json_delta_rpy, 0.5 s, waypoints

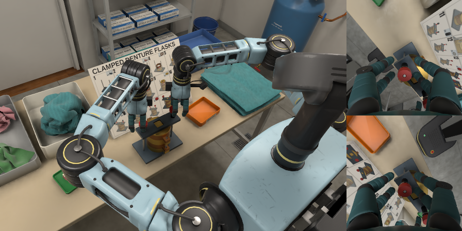R 479 -81 184, 0 0 -100, -83 56 0, 40, tips 19 -28 131, 19 28 131, -19 28 131, -19 -28 131. L 503 81 184, -1 0 -100, 81 -59 -1, 40, tips 19 28 131, 19 -28 131, -19 -28 131, -19 28 131. Base. Camera -21 401 900, 50 -46 -74, -62 -78 7

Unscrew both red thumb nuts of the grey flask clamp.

{"right": {"position": {"x": -8.5, "y": 18.7, "z": 1.1}, "rotation": {"roll": 0.0, "pitch": 0.2, "yaw": -69.5}, "grip": 0.36, "index": {"index_x": 0.0, "index_y": -0.6, "index_z": 0.5}, "middle": {"middle_x": 0.0, "middle_y": 0.0, "middle_z": 0.1}, "ring": {"ring_x": 0.0, "ring_y": -0.2, "ring_z": 0.0}}, "left": {"position": {"x": 7.6, "y": -19.2, "z": -0.4}, "rotation": {"roll": 0.0, "pitch": -0.1, "yaw": -69.5}, "thumb": {"thumb_x": 0.0, "thumb_y": -0.3, "thumb_z": 0.0}, "index": {"index_x": 0.0, "index_y": -0.3, "index_z": 0.0}, "middle": {"middle_x": 0.0, "middle_y": -0.6, "middle_z": -0.3}, "ring": {"ring_x": 0.0, "ring_y": 0.4, "ring_z": -0.1}}, "base": {"forward": 0.0, "left": 0.1, "turn_left": 0.0}}
